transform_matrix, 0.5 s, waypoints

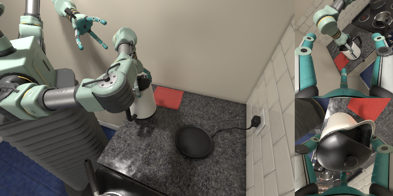R 488 -151 234, 8 -9 -99, 68 -72 12, 114, tips 0 -67 147, 57 33 148, -54 30 147. L 370 2 444, 38 -82 -42, -91 -40 -4, 142, tips 0 82 147, 71 -41 147, -71 -41 147. Camera 359 -715 727, 20 68 -71, 93 -36 -8
right matrix: 0.729 0.680 0.082 0.488 0.685 -0.723 -0.091 -0.151 -0.002 0.123 -0.992 0.234; gripper: 0.114; thumb: 0.000 -0.067 0.147; index: 0.057 0.033 0.148; middle: -0.054 0.030 0.147
left matrix: 0.134 -0.914 0.384 0.370 -0.401 -0.404 -0.822 0.002 0.906 -0.044 -0.421 0.444; gripper: 0.142; thumb: 0.000 0.082 0.147; index: 0.071 -0.041 0.147; middle: -0.071 -0.041 0.147

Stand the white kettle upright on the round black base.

right matrix: 0.835 0.546 0.069 0.598 0.550 -0.828 -0.110 -0.322 -0.003 0.129 -0.992 0.232; gripper: 0.099; thumb: 0.000 -0.026 0.143; index: 0.011 0.004 0.138; middle: -0.007 0.000 0.134
left matrix: 0.133 -0.914 0.384 0.370 -0.401 -0.404 -0.822 0.001 0.906 -0.045 -0.420 0.444
